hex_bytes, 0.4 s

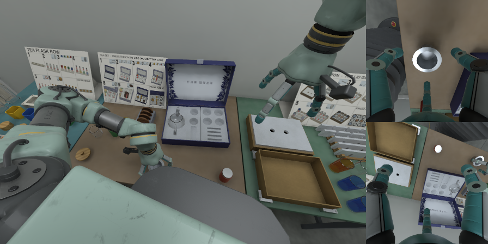R 253 275 271, 0 100 0, -93 0 37, 142, tips 0 -82 147, 71 41 147, -71 41 147. L -122 606 234, 0 100 0, -44 0 90, 108, tips 0 62 147, 53 -31 147, -53 -31 147. Base. Head 22 52. Camera 687, 0 79 61, 100 0 0

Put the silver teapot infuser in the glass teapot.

8008008008008008000008008008008008008008008008007F47FA8C68008008003DF800800800800800800800800800800800800800800
